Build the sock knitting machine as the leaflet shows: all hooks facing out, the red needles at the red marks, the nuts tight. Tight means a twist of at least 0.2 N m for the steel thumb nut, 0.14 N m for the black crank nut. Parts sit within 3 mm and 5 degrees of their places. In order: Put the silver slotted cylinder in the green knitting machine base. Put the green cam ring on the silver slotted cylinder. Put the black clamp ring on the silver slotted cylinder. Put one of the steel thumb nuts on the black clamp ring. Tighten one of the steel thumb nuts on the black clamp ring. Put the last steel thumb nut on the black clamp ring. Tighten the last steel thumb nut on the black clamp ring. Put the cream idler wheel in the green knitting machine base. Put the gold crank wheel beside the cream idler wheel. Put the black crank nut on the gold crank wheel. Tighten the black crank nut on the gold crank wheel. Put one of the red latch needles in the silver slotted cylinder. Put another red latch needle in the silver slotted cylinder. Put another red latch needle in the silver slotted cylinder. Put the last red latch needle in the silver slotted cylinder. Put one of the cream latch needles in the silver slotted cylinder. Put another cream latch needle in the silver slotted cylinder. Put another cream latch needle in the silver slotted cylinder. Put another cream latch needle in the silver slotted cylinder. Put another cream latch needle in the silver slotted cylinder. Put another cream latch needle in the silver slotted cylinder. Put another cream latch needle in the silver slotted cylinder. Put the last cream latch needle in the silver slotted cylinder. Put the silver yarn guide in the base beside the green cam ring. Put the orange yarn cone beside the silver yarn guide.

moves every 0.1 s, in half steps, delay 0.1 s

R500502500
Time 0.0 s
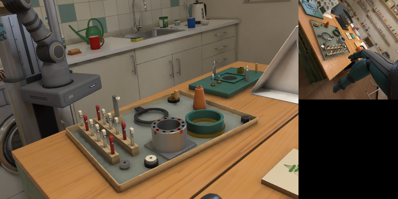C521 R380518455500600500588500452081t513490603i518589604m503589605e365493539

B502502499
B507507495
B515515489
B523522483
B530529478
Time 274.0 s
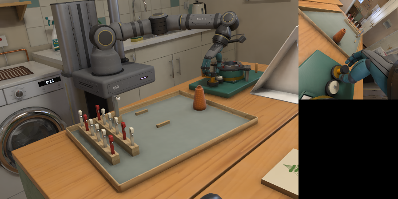C521 R555580521500600500414500449035t513515604i518563605m504563605e505532569

R500496500500370500500e437480628
R498496500498354500500
R496494498498348500500
R496492498496346500500e416420579
R496494498496344500500e424388538
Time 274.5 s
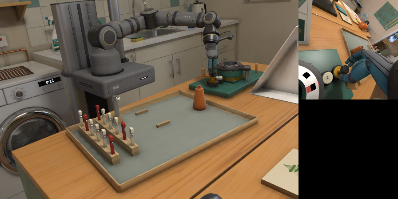C521 R556579521501600502481502402035t513515604i518563605m504563605e495528589

R496498498496346500500
R494504498496350498500
R494506498498356498500
R494502498498368498500
R500492500498380496500e452374282
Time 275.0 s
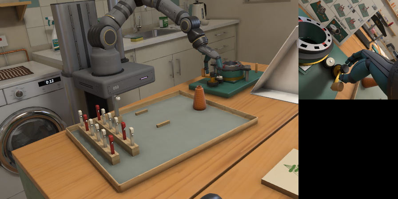C521 R554581521498600503573503432035t513515604i518563605m504563605e483499584

R504482500498386494500e460426320
R506482500498380492500e480470363
R506492498500368494500
R506498498502356494500
R504500498504348496500
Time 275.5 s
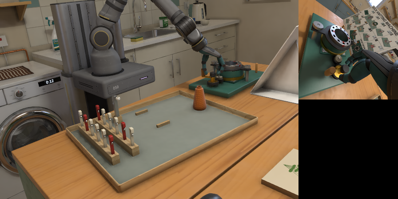C521 R555580521498600499600502507036t513515604i518563605m504563605e477483550

R502500498504346496500
R498502498504346498500e571576440
R496502496504346500500
R494504496502346502500
R494504496502346502500
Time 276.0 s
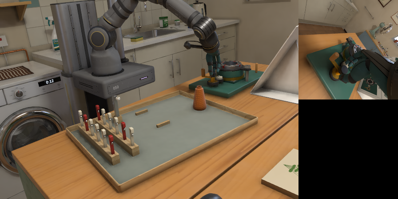C521 R556579521501600499546500589036t513515604i518563605m504563605e488494538

R496506496500350502500t500502500i500499500m500498500
R496506498500384502500t500505500i500495500m500495500
R498506498500430502500
Rt500505500i500496500m500495500
Rt500504500i500496500m500495500
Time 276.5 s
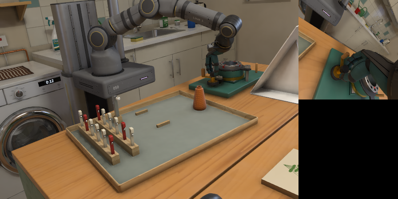C521 R555580521500600500468500595027t513519604i518559605m504559605e499512532

Rt500504500i500496500m500495500
Rt500504500i500496500m500495500
Rt500499500i500501500m500495500
Rt500504499i499498499m500499499
Rt501510498i499495499m500498499
Rt501511497i499494498
Ri500495499m500497499
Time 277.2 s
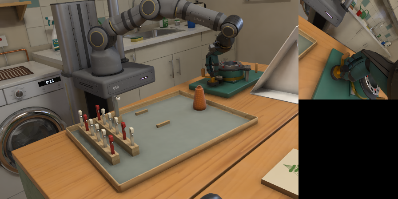C521 R555580521500600500466500594019t513523604i517556605m504554605e500514532

R498502498500502500500t501510497i500493498m500496498
R500502498500536500500e490472507
R500502500500582500500
R500500500500622500500t501511498m500496499
R500500500500644500500e440394529
R500500498500650500500t501513497i499492498
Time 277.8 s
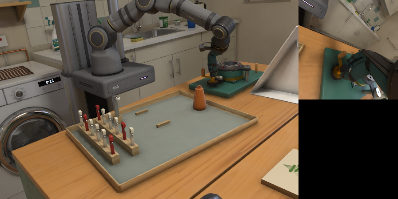C521 R556580521500600500506500600019t512523604i518555605m504553605e497507533

R498500498500652500500t501514496
R498502498502654500500
R498502500500654498500e431426558
R498502500500654500500
R498502500500652500500
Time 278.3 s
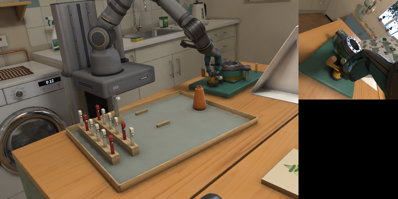C521 R555580521500600500589500546019t512522605i517554605m504553605e484489541

R496504498500640500500
R496504498500626500500
R498506498498612500500
R500508498498612500500t503512497i500490498m500494498e533578700
R502504500496616500500
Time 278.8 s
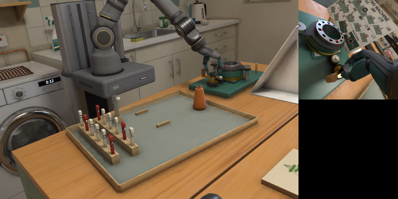C521 R555581521499600502591502460018t512525604i518556605m503554605e478483556

R504494502494624498500
R508484506492634498500i499488496m500498499
R508484504492644498500
R506488504492652500500
R504492502492654502500
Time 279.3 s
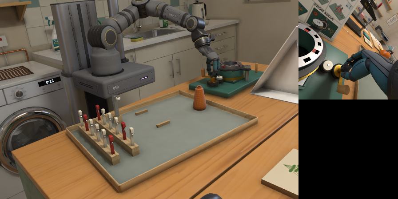C521 R555581521500600504528503404017t510524604i518555605m503552604e487513593

R502496502494656502500t506514496i499491497e576594434
R502496500494654504500
R502498498496654504500
R500498498496634506500t504507498i500494498m501498499
R500498496498590504500t500499500i500499500m500499500
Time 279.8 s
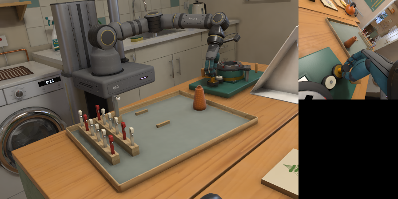C521 R556581521502600501432502427018t509525604i518556605m503554605e500531582

Rt500498500i500499500m500500499
Rt500497501i500501500m500500499
R498500498t501498500m500501499
Rt501498500i500502500m500502500
R498502500500500502500t502493500i500507500m500508500
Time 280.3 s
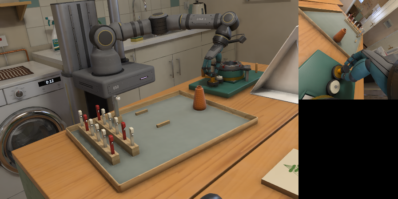C521 R556580521501600500414501449023t509521604i518558605m502556605e505532569

Rt503494500m501508500
Ri500504500m501505500
Rt502498500
hold
hold
Rt501500500
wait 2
R500500498500454500500e483500551
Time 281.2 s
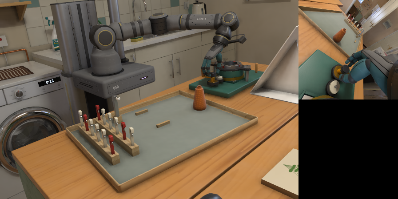C521 R556580521500600500414500449036t512515604i518564606m503563605e505532569

R500498498500408500500
R498496500500370500500e435484632
R496494500500354500500
R496492498498348500500e416452611
R496490498496346500500e418426581
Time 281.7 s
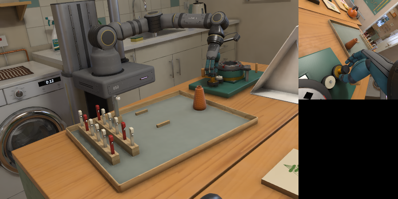C521 R556580521501600501453502412036t513515604i518564606m503563605e498530585

R496492498496344500500e424390542
R496496500496346498500
R494500498496352498500
R494506498496360498500
R496504498498370498500
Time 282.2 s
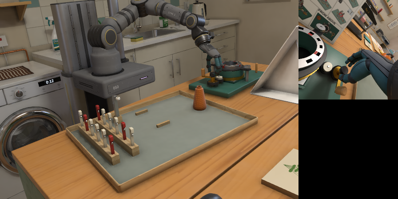C521 R556579521500600503551502414036t513515604i518564606m503563605e485508591

R500496500498378496500
R504484502498382494500e459420310
R506482502498374492500e480466359
R506490500500362494500
R506498500502352494500
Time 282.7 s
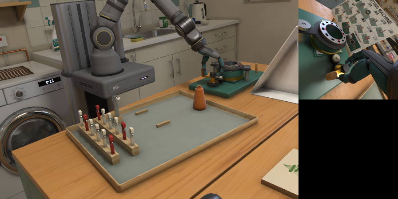C521 R554580521497600500598503481036t513515604i518564606m503563605e478483555

R504502498504348496500
R500502498504346498500
R498502498504346500500e571578442
R496504498504346502500
R494504498502346502500
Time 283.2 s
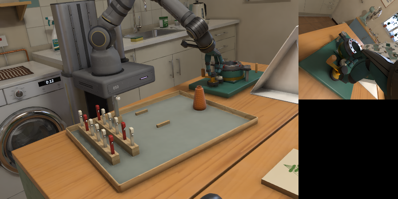C521 R556579521500600499569501572036t513515604i518564606m503563605e487491541

R494504496502346502500
R494504496502352502500t500502500i499497500m500498500
R496504496502390502500t500505500i499494500m500495500
R498504498500434502500i500494500
R498504498t500504500i500494500m500495500
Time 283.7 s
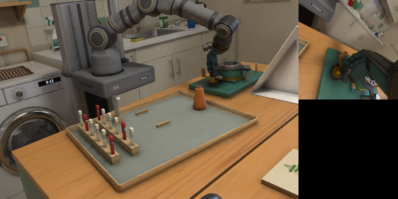C521 R556580521500600500477500597032t513517604i518561606m503561605e499511533

Rt500504500i500494500m500495500
Rt500504500i500494500m500495500
Rt500504500i500499499m500495500
Rt500499500i500500499m500498500
Rt500505499i500494499
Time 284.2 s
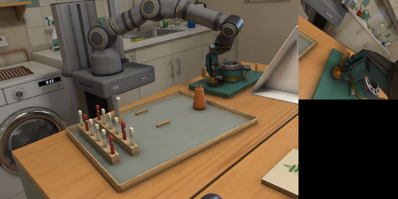C521 R555580521500600500465500594021t513521605i518556606m503555606e500514532

Rt501510498i500490498m500498499
hold
Rt500510498i499491498m500497499
R500502498500506500500
R500502498500542500500t500510497e488470509
R500502498500586500500i499490497
R500504498500624500500t501511497m500496499
R500504498500644500500t502512497i499489496m500496498
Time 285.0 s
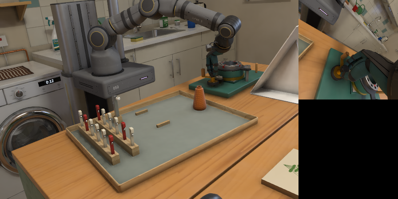C521 R555580521499600500481500598019t512523604i518555606m503554605e499510533

R500502498500652500500t502514496i499488496e434398540
R500502498500654500500
R500502498500654500500m501497499
R498502498500654498500
R498502496500654500500e437440562
